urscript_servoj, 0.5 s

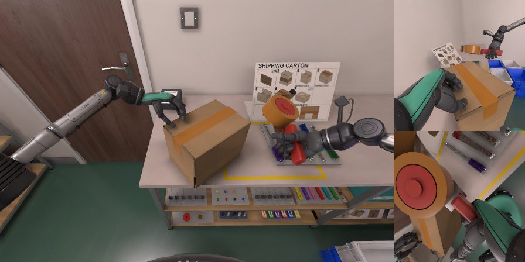R joints 25 85 -44 112 -62 40 -85, 427 -232 1036, 20 97 -17, 28 -22 -93, 42, tips 2 -17 119, 20 42 65, 6 38 66, -6 33 61, -13 28 64. L joints 53 35 -50 73 -66 67 145, 513 68 1044, -33 -50 -80, -53 80 -28, 26, tips 16 -27 125, 21 -68 125, 4 -68 125, -12 -69 122, -28 -71 109. Torso joints 373. Base. Head 0 45. Camera 90 -1 1432, 69 0 -72, 0 -100 0
servoj([0.4323, 1.4845, -0.7699, 1.9608, -1.0858, 0.7062, -1.4890]) # right
rq_move(143) # right
set_thumb([0.002, -0.017, 0.119]) # right
set_index([0.020, 0.042, 0.065]) # right
set_middle([0.006, 0.038, 0.066]) # right
set_ring([-0.006, 0.033, 0.061]) # right
set_little([-0.013, 0.028, 0.064]) # right
servoj([0.9269, 0.6191, -0.8788, 1.2669, -1.1505, 1.1607, 2.5283]) # left
rq_move(185) # left
set_thumb([0.016, -0.027, 0.125]) # left
set_index([0.021, -0.068, 0.125]) # left
set_middle([0.004, -0.068, 0.125]) # left
set_ring([-0.012, -0.069, 0.122]) # left
set_little([-0.028, -0.071, 0.109]) # left
set_torso([0.373])
set_base([0.000, 0.000, 0.0000])
set_head([-0.0004, 0.7857])

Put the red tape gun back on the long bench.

servoj([0.4074, 1.6025, -0.7958, 1.9638, -1.2052, 0.8824, -1.5431]) # right
rq_move(151) # right
set_thumb([-0.002, -0.013, 0.120]) # right
set_index([0.022, 0.043, 0.059]) # right
set_middle([0.005, 0.039, 0.065]) # right
set_ring([-0.008, 0.034, 0.059]) # right
set_little([-0.007, 0.031, 0.058]) # right
servoj([0.9135, 0.6181, -0.8807, 1.2608, -1.1516, 1.1580, 2.5113]) # left
rq_move(145) # left
set_thumb([0.008, -0.012, 0.126]) # left
set_ring([-0.013, -0.069, 0.122]) # left
